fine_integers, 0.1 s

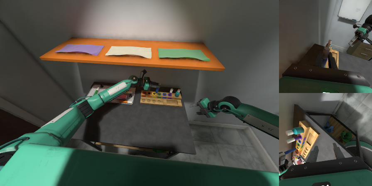R 513 -342 95, 35 35 -87, -62 -61 -50, 50. L 682 -89 147, 17 -95 -28, -98 -18 3, 19. Base. Head 6 49. Camera 133 6 668, 65 7 -75, 10 -100 0
51339,-34223,9451,-24440,10216,-2668,5036,68234,-8851,14705,15776,-12772,11486,1868,0,0,0,996,8492

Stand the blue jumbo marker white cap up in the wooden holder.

51349,-34231,9441,-24437,10214,-2663,5036,68037,-11977,14567,14242,-12907,11747,1196,-3,4,1,991,8486
